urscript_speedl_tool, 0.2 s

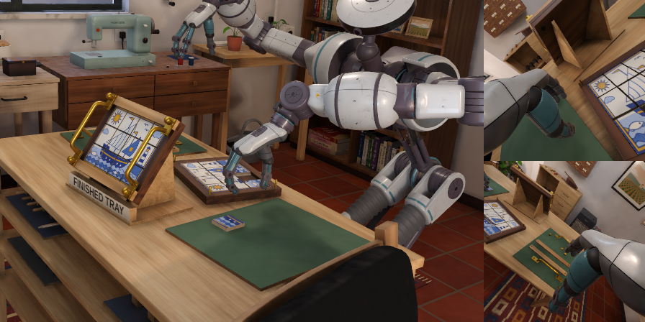R -126 399 2284, 0 100 0, -73 0 -68, 119, tips 21 -14 152, 30 130 154, 6 130 155. L 64 616 1618, 1 100 -3, 90 0 43, 68, tips 21 -14 153, 30 -102 155, 6 -102 155. Base. Camera 693, 2 32 95, 100 -8 0

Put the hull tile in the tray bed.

speedl(in_tool([0.000, 0.000, 0.000, 0.00, 0.00, 0.00]), a=5) # right
rq_move(0) # right
set_thumb([0.000, 0.000, 0.000]) # right
set_index([0.000, 0.000, 0.000]) # right
set_middle([0.000, 0.000, 0.000]) # right
speedl(in_tool([-0.044, -0.040, 0.002, 0.01, 0.00, 0.68]), a=5) # left
rq_move(109) # left
set_thumb([0.000, 0.000, 0.000]) # left
set_index([0.000, 0.000, 0.000]) # left
set_middle([0.000, 0.000, 0.000]) # left
set_base([0.000, 0.000, 0.00])
